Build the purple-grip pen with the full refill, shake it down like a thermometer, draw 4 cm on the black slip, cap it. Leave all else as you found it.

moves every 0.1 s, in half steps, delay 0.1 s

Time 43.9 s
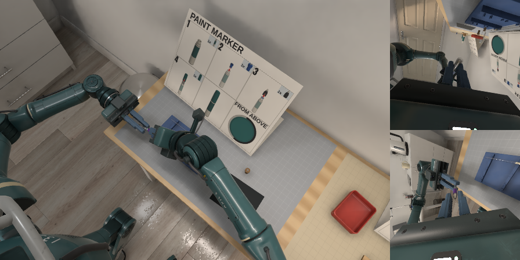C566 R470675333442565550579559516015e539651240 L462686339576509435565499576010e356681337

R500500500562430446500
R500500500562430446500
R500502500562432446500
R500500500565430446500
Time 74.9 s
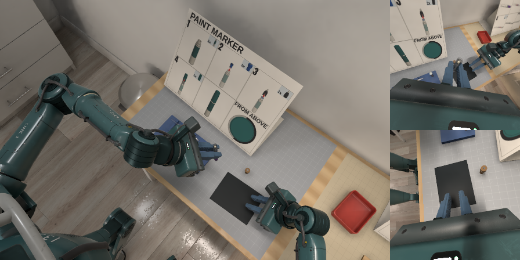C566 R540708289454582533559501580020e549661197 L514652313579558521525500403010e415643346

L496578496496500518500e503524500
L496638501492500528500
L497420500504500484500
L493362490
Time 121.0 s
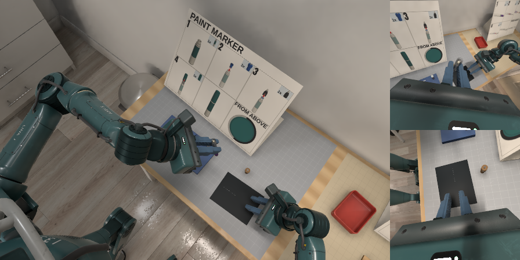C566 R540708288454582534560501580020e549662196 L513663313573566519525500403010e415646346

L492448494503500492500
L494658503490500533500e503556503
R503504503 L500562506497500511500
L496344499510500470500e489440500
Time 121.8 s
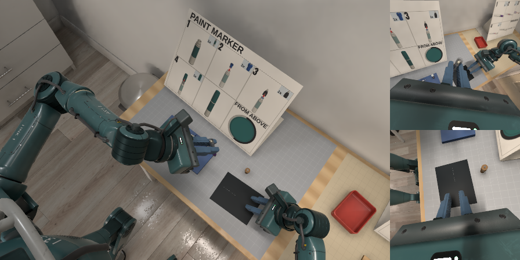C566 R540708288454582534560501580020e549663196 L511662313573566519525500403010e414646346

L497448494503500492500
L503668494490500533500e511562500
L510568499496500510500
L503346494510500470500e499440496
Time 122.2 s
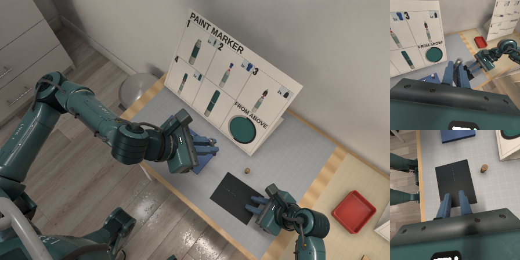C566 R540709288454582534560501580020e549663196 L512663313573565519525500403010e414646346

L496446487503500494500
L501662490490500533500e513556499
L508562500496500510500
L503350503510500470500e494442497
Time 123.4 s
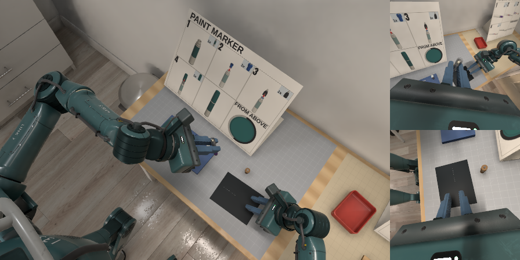C566 R540709288454582534560501580020e549663196 L512662313573566519525499403010e415646346

L497446489503500494500
L499654496490500533500e513554499
L500562500496500510500
L492354492510500470500e490442499
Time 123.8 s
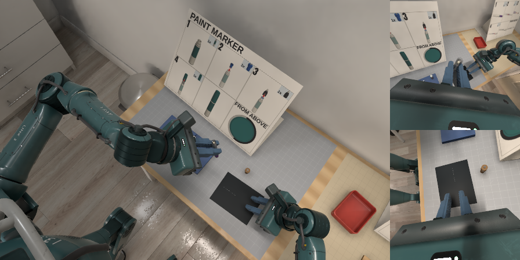C566 R540708288454582534560501580020e549663196 L513662312573565519525500403010e416646346

L487450487503500494500
L494652494490500533500
L504558507496500510500e499524504
L503354508508500469500
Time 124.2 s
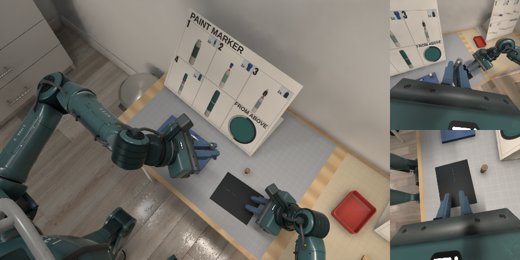C566 R540709288454582534560501580020e549663196 L512662310573566519525500403010e416646346

L497450500503500492500e497476500
L500658497490500533500
L507558499497500511500
L506332492511500466500e501434493
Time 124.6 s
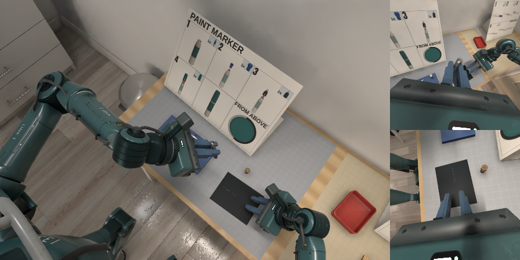C566 R540709288454582534560501580020e549662196 L512662311573566519525500403010e416646346

L500302489513500462500
L500420494
L503492503500500497500
hold
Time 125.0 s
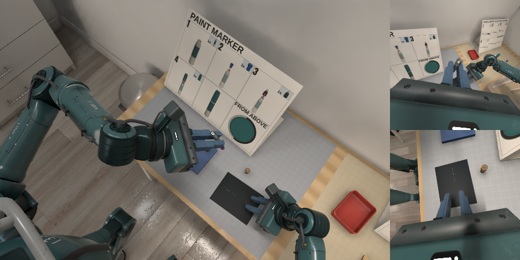C566 R540708288454582534560501580020e549663196 L513632310585548522525501403010e416636344

hold
hold
hold
L500504500
hold
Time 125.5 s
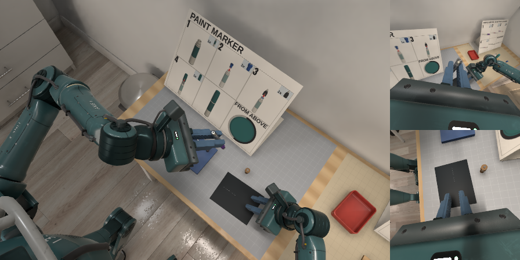C566 R540708288454582534560500580020e549663196 L513633310585547522525501403010e416636345

hold
hold
L493648504492500531500
L486748506484500552500e499590510
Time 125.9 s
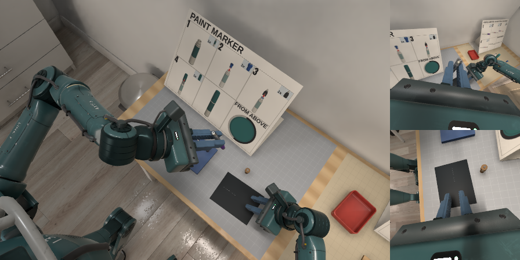C566 R540708288454582534560500580020e549663196 L513634310585549522525501403010e416640345

L493576513496500516500
L501344513508500469500
L499446504503500492500e493480501
L497660500490500533500
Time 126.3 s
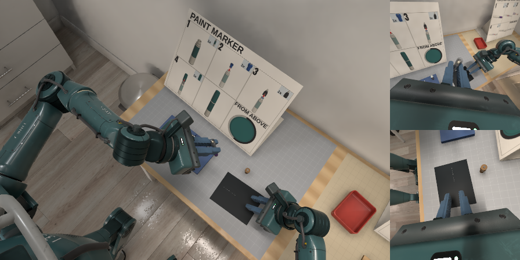C566 R540708288454582534560500580020e549663196 L512641312582553521525501403010e414641346

L507556504497500508500e501520501
L508344500510500467500
L500444497503500492500
L497660500490500533500e506556500
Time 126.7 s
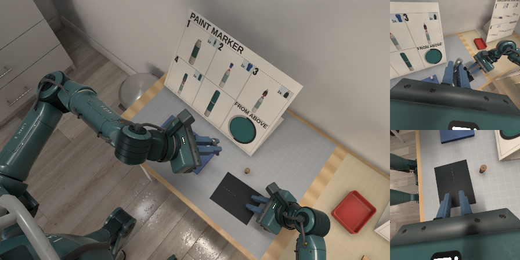C566 R540708288455582534560500580020e549662196 L512641312582553522525501403010e415641346

L504558507497500508500
L503344503508500469500
L496442496504500493500e501474499
L493658496492500534500
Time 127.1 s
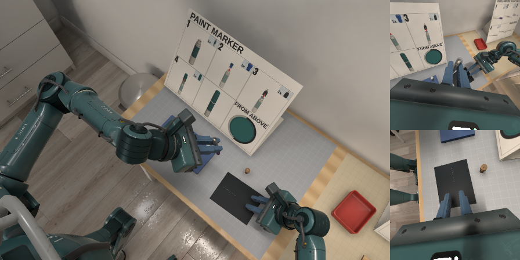C566 R540708288454582534560500580020e549663196 L513640312582552522525500403010e415641346

L499566501496500510500e497524503
L497358500508502469500
L497452497503500492500e497480500
L503660503492500534500
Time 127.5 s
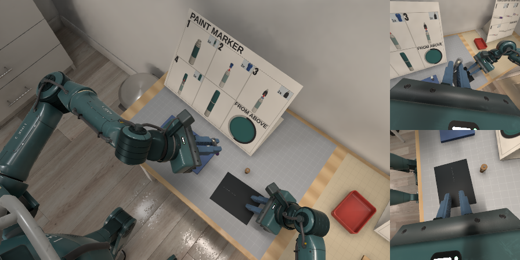C566 R540708288454582534560500580020e549663196 L512642312583552522525501403010e414642346

L513556507497500511500
L508344500507500470500e501440496
L497442492501500493500
L493656490490500533500e508550500
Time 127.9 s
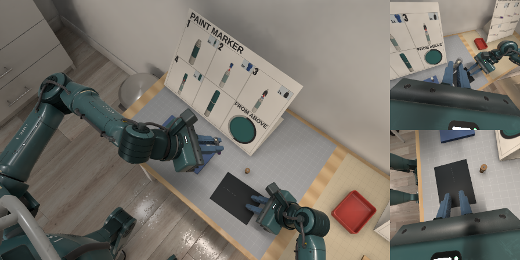C566 R540708288454582534560500580020e549662196 L514641313582553521525501403010e415641346

L500560497497500508500
L499342496508500469500
L493444493503500494500e501474499
L497654497492500534500
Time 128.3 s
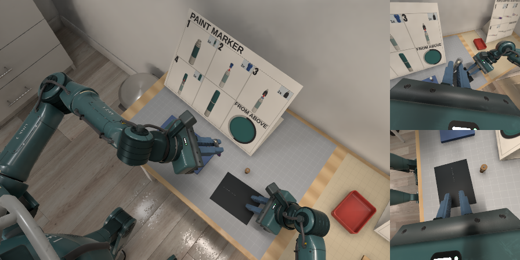C566 R540708288454582534560500580020e549662196 L513640311582553521525501403010e416641345

L504558507497500508500e499518501
L501346504508500469500
L496440499503500492500
L499654496492500534500e508554500
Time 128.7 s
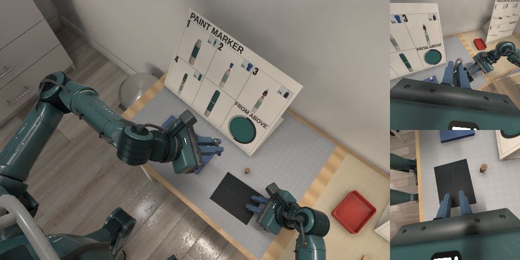C566 R540708288454582534560500580020e549662196 L513640312582552522525501403010e416641345

L507558504496500510500
L506340503508500469500e494438497
L496442499503500494500
L493652499492500534500
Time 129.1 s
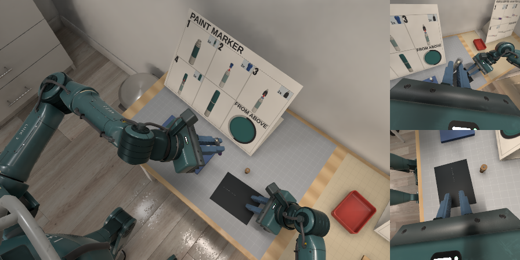C566 R540708288454582534560500580020e549663196 L514639312582552522525501403010e416640345

L500562500496500510500e500524503
L500352494508500469500
L492446494503500492500e494474500
L490658501490500533500
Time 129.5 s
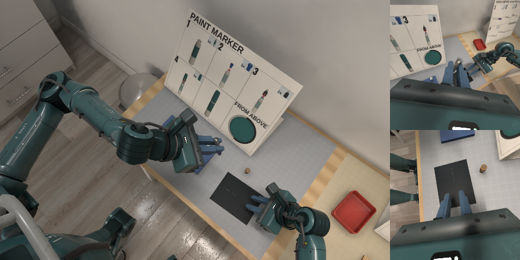C566 R540708288454582534560500580020e549663196 L513639311582553522525501403010e416640345

L497560511496500510500
L497346503508500469500e490442499
L494446497504500493500
L497656500492500534500
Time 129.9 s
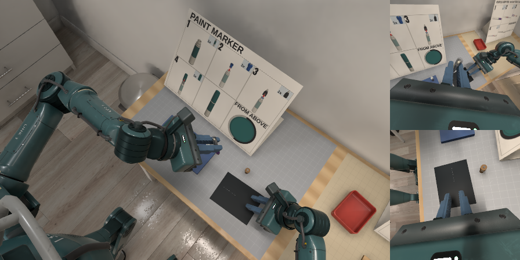C566 R540708288454582534560500580020e549663196 L512639312583552522525501403010e415640346

L506562503496500510500e501522501
L504348496508500469500
L494450489503500494500
Re499500501 L493658493492500534500e508554500
